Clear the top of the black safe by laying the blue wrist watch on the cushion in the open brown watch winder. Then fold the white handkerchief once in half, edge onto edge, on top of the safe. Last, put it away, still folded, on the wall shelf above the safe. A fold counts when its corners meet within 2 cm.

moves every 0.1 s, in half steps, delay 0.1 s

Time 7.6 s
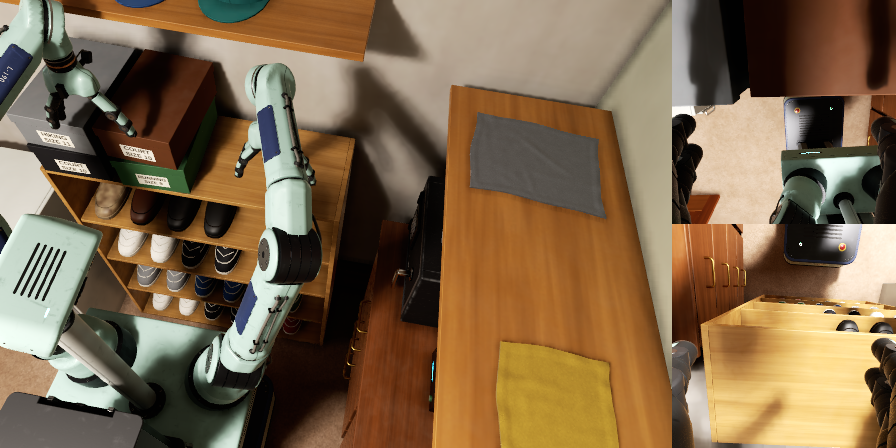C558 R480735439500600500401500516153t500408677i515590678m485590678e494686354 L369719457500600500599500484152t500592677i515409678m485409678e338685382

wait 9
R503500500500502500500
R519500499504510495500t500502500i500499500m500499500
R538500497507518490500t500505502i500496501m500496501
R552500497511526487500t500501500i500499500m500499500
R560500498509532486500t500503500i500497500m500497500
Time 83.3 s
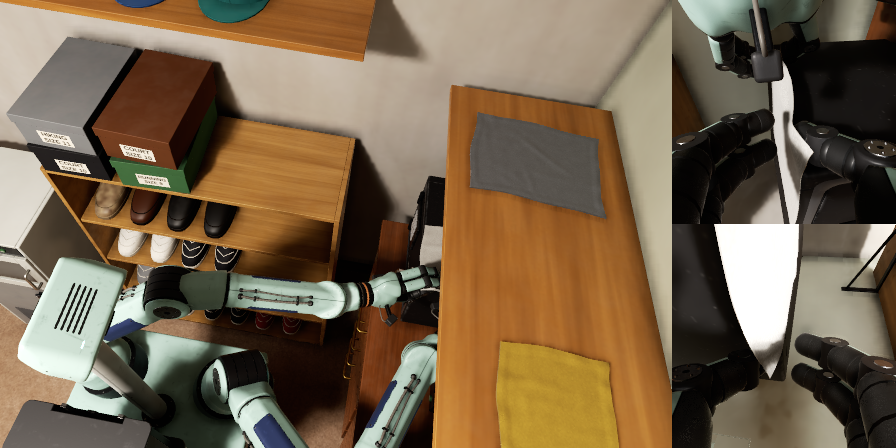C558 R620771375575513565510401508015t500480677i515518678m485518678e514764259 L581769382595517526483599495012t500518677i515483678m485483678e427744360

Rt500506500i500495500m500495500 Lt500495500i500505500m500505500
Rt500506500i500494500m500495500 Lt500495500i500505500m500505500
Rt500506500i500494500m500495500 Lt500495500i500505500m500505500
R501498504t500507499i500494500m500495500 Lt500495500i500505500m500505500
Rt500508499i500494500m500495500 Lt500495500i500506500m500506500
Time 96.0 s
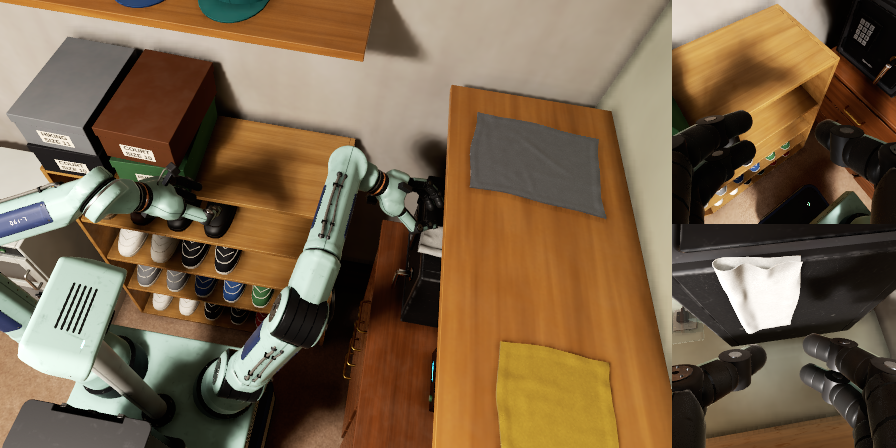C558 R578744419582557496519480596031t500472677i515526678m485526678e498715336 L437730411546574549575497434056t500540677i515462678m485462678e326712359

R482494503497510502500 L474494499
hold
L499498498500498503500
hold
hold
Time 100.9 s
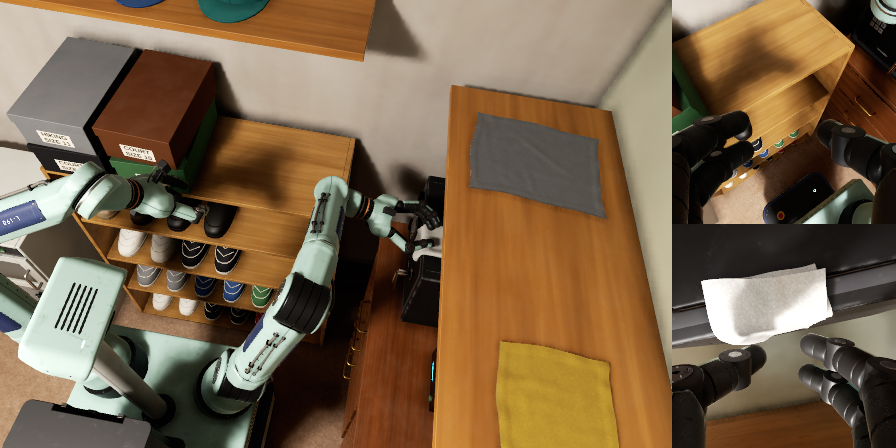C558 R581762417594531485524472593030t500472677i515524678m485525678e499716343 L432729411541577550577500437059t500542677i515460678m485460678e325712358

R467494499534504495500i500503500
R467502499534504495500t500498500i500504500m500503500
R469504498536504496500t500499500i500501500m500501500
R470504500536504496500t500497500i500503500m500503500
R473506500536504496500t500499500i500501500m500501500
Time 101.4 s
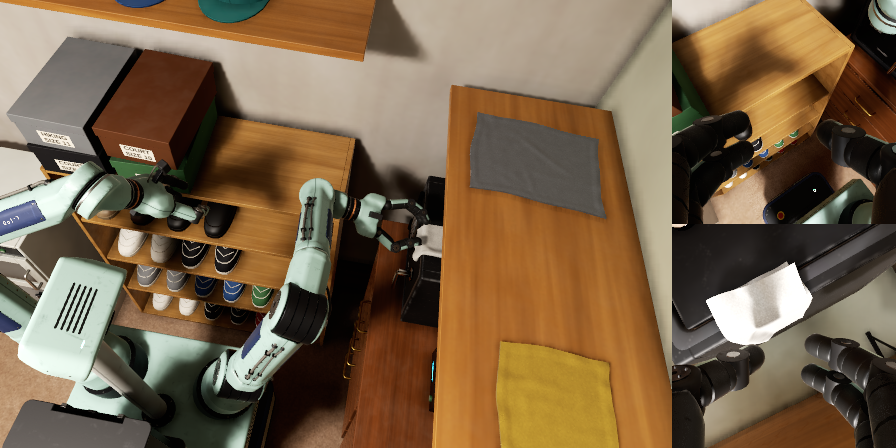C558 R572760417595530492525445579035t500470677i515528678m485528678e498715337 L432729411541577550577500437059t500542677i515460678m485460678e325712358

R477508499535506497500t500496500i500504500m500504500
R479510498535506497500
R482514499535504497500
R484516499535504497500
R490520500535506497500
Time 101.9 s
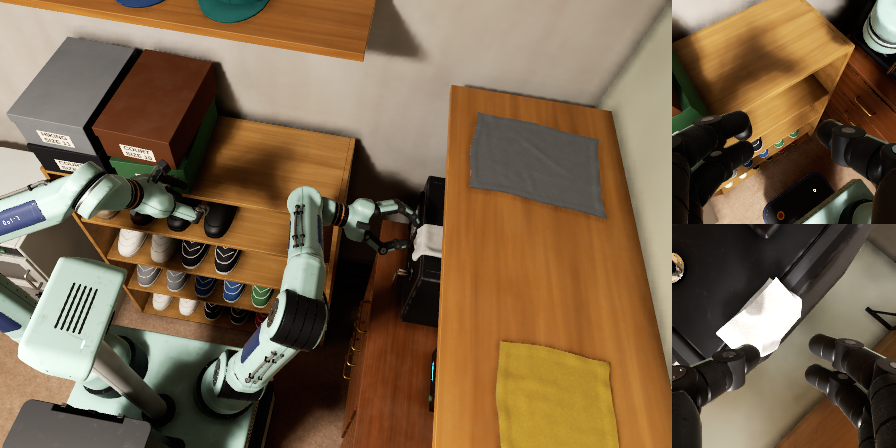C558 R566763417596528498525419553043t500466677i515532678m485532678e498715334 L432729411541577550577500437059t500542677i515460678m485460678e325712358

R494522502535506497500
R498524501536506498500
R499526498536506498500
R500528500536506498500
R501528502534504500500
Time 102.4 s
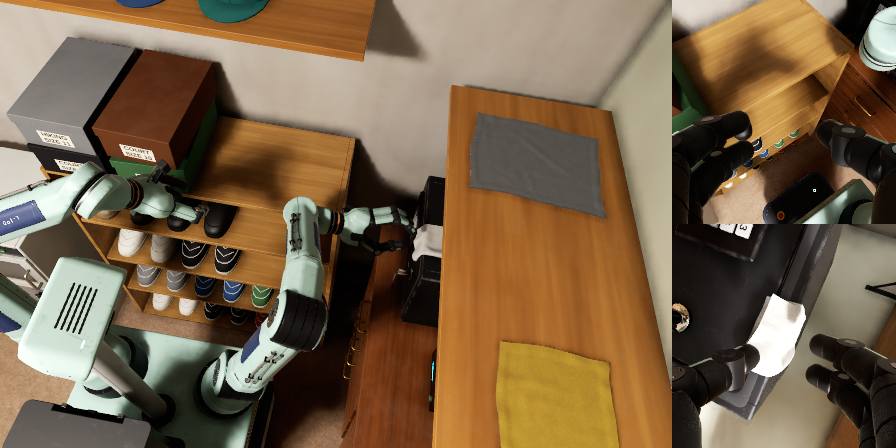C558 R565769417597526502525406522044t500466677i515532678m485532678e498715335 L432729411541577550577500437059t500542677i515460678m485460678e325712358

R501524502530504500500
R500520497524504499500
R500512500514502499500
hold
hold
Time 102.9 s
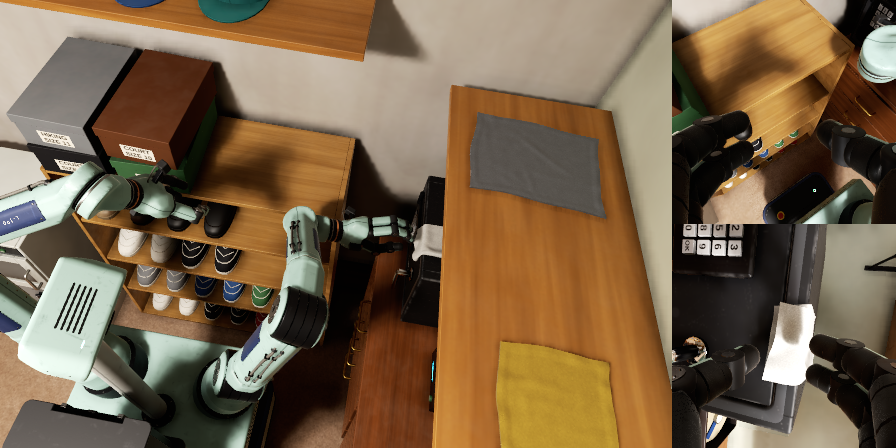C558 R565774417597525504525403501044t500466677i515532678m485532678e498715336 L432729411541577550577500437059t500542677i515460678m485460678e325712358

hold
R507502500t500498500i500502500m500503500
R514504499t500499500i500501500m500501500
R519506499t500496500i500504500m500504500
R519504499t500499500i500501500m500501500
R520504500t500496500i500504500m500504500
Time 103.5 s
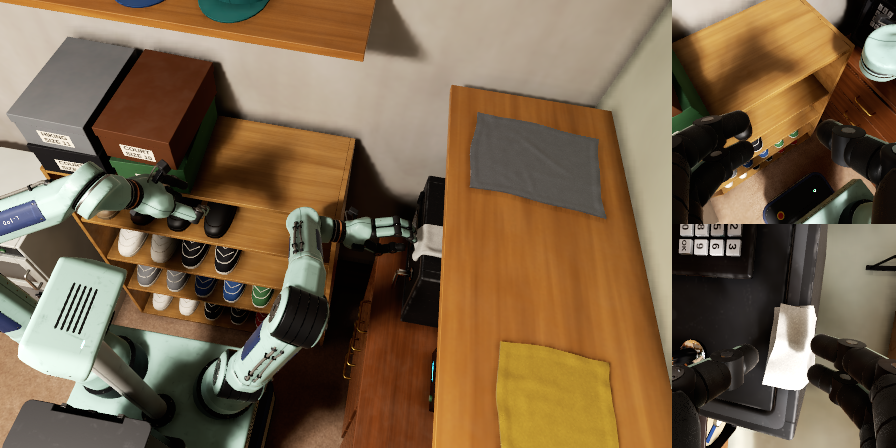C558 R567775417597525504525403501047t500465677i515534678m485534678e498715336 L432729411541577550577500437059t500542677i515460678m485460678e325712358

R521504502t500497500i500504500m500504500
R524502502
R527498503m500502500
R527498500
R523498501t500503500i500497500m500498500
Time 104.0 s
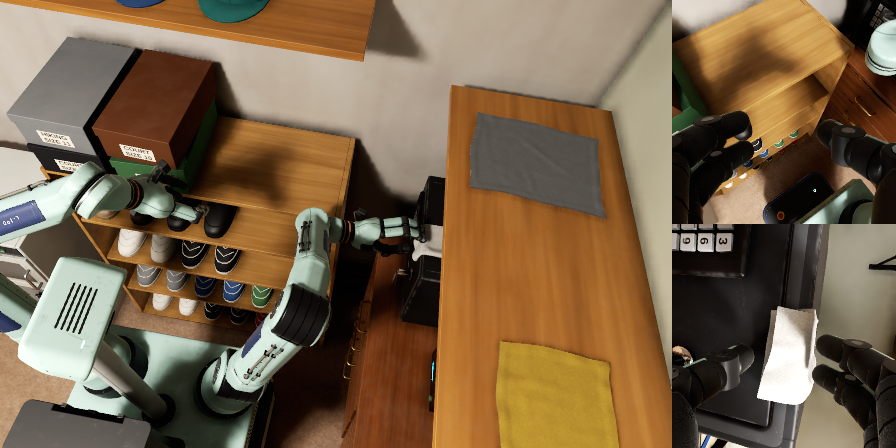C558 R574776418597525504525403501055t500461677i515538678m485538678e499716337 L432729411541577550577500437059t500542677i515460678m485460678e325712358

R513496501t500503499i500498499
R504494499t500508498i500494499m500494499
R500492500t500503500i500497500m500497500
R500492500t500504500i500496500m500495500
R500494500t500503501i500496500m500496500
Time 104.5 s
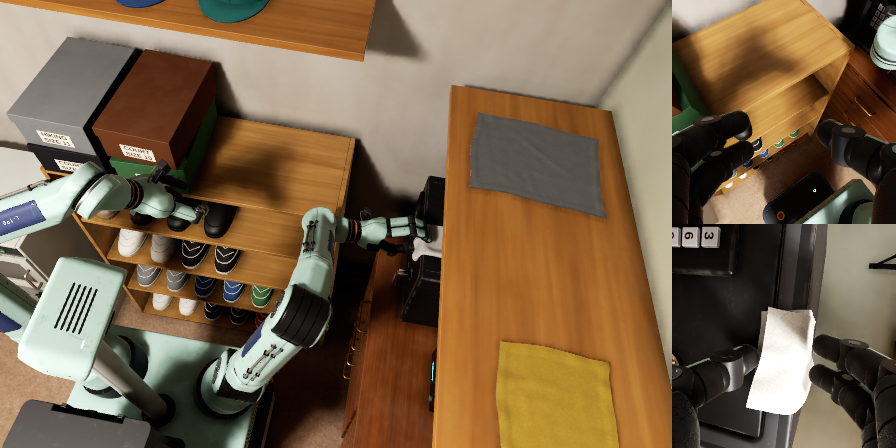C558 R577775417597525504525403501045t500466676i515534678m485534678e499716337 L432729411541577550577500437059t500542677i515460678m485460678e325712358

R499494498t500504500i500495500m500495500
R497492500t500504500i500495500m500495500
R497492500t500505500i500494500m500494500
R496494501t500505500
R496494501t500505500i500494500m500494500
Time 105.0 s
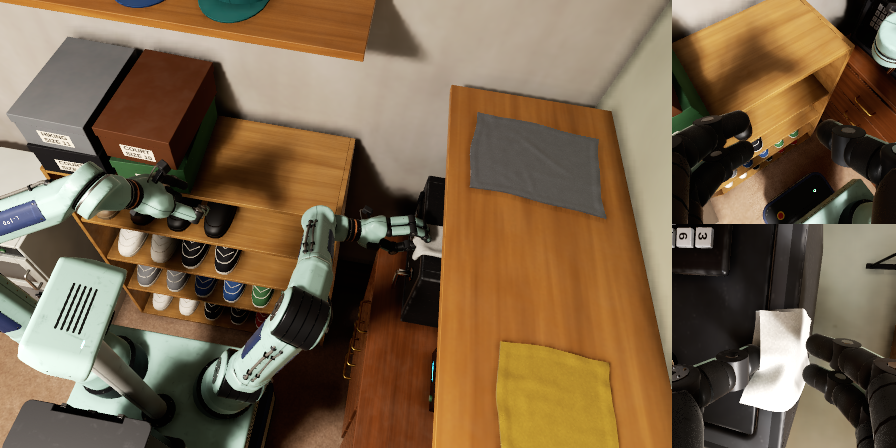C558 R576773417597525504525403501034t500471676i515528678m485528678e499716336 L432729411541577550577500437059t500542677i515460678m485460678e325712358

R496492501t500505500
R497492500t500506500i500494500m500494500
R497494500m500495500
R497494502t500504500i500495500m500495500
R497492502t500504500i500495500m500495500
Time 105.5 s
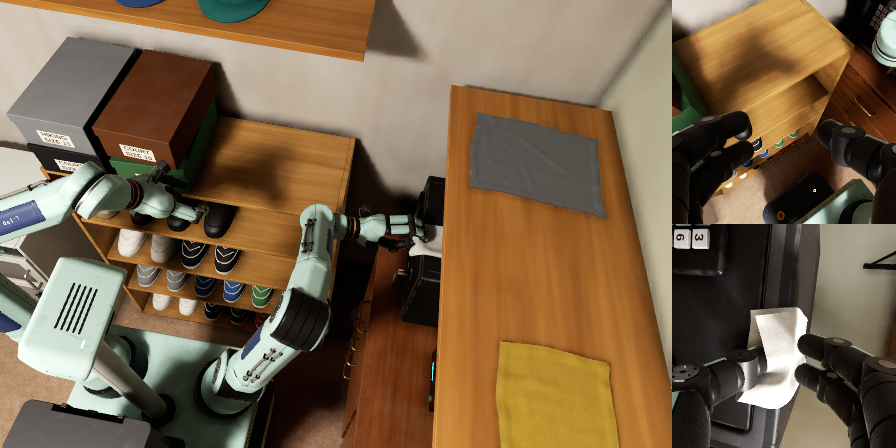C558 R575771417597525504525403501018t500480676i515520678m485520678e499716335 L432729411541577550577500437059t500542677i515460678m485460678e325712358

R496492501t500504500i500495500m500495500
Rt500504500i500495500m500495500
Rt500504500i500495500m500495500
Rt500504500i500495500m500495500
Rt500504500i500495500m500495500
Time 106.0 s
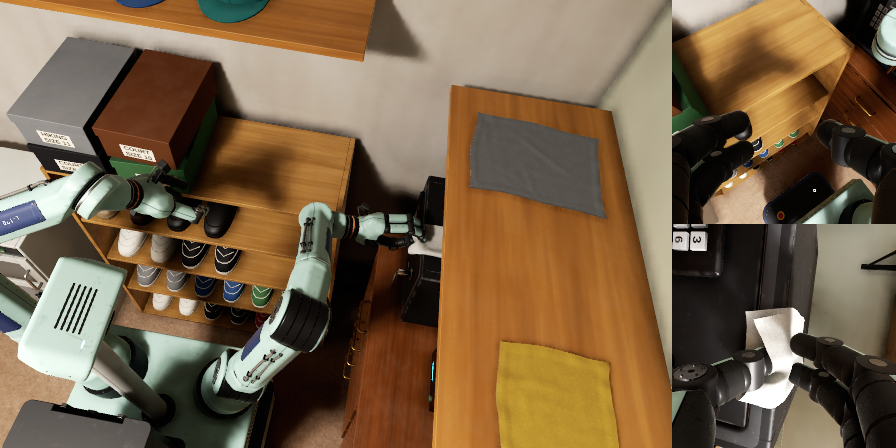C558 R575770418597525504525403501006t500485676i515514678m485513678e499716334 L432729411541577550577500437059t500542677i515460678m485460678e325712358

Rt500504500i500495500m500495500
Rt500504500i500495500m500495500
Rt500505500i500495500m500495500
Rt500505500i500495500m500495500
Rt500505500i500495500
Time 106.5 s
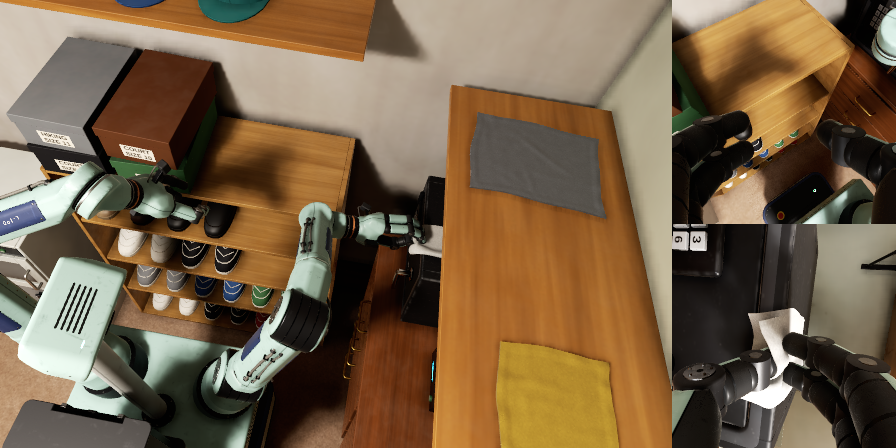C558 R575770418597525504525403501000t500490677i515507678m485507678e499716334 L432729411541577550577500437059t500542677i515460678m485460678e325712358

Rt500505498i500495498m500495498
Rt500514493i500488494m500488494
Rt500518491i500485493m500485493
Rm500485493
Rt500518491
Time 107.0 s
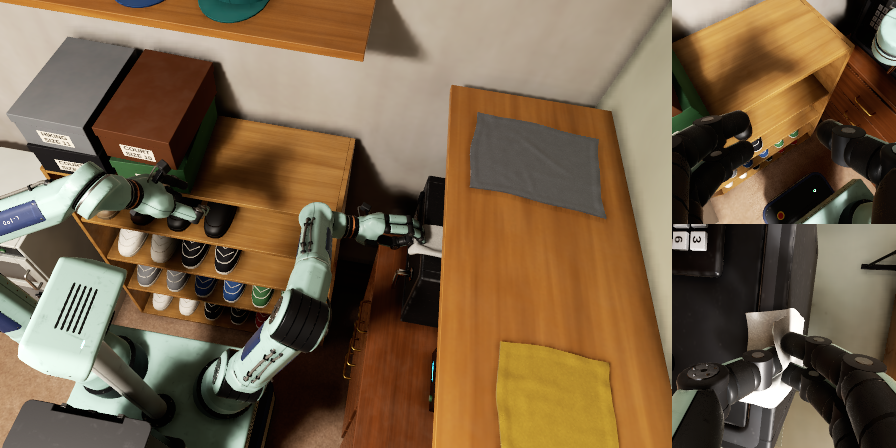C558 R575770418597525504525403501000t500492677i515506679m485506679e499716334 L432729411541577550577500437059t500542677i515460678m485460678e325712358

Ri500485493m500485493
hold
hold
Rt500519491i500485493m500484493
hold
Rt500520490i500484492
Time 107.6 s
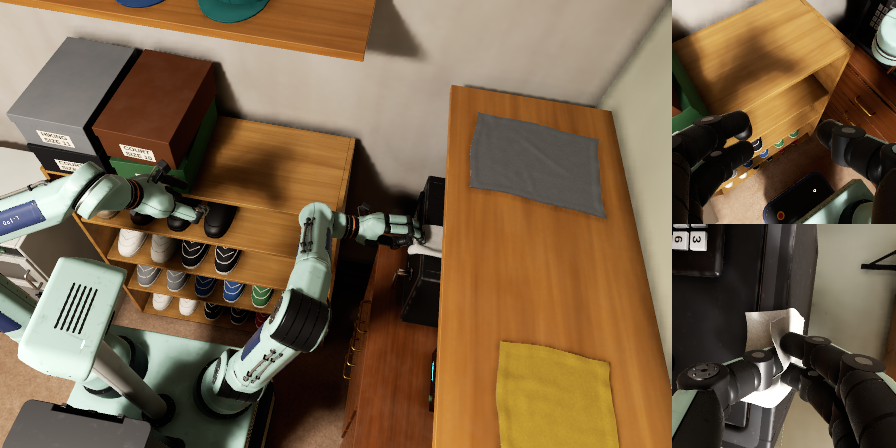C558 R575770418597525504525403501000t500492677i515505679m485505679e499716334 L432729411541577550577500437059t500542677i515460678m485460678e325712358

Rm500484492
Rm500483492
Rt500521489i500483492
hold
hold
Rt500522488m500482491
Ri500482491
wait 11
R500498500t500521489i500483492m500483492
R499496498t500514493i500489495m500489495
Rt500502498i500500498m500500498
R497498500t500500499i500501499m500501499
